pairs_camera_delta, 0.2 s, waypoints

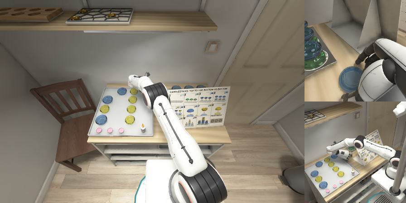R 72 -17 1057, 42 26 87, 64 60 -49, 67, tips 22 6 177, 21 126 178, 9 62 105, -14 58 94, -30 55 85. Base. Head 0 50. Camera 828, 0 -64 -77

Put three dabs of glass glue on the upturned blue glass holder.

position x=+0 y=-6 z=-7 rotation rx=+0.1 ry=+0.2 rz=-0.1 grip=-1 thumb thumb_x=+0 thumb_y=+0 thumb_z=+0 index index_x=+0 index_y=-1 index_z=+0 middle middle_x=+0 middle_y=+0 middle_z=+0 ring ring_x=+0 ring_y=+0 ring_z=-1 little little_x=+0 little_y=+0 little_z=+0 | base forward=+0 left=+0 turn_left=+0.0 | head pan=-0.3 tilt=+0.0
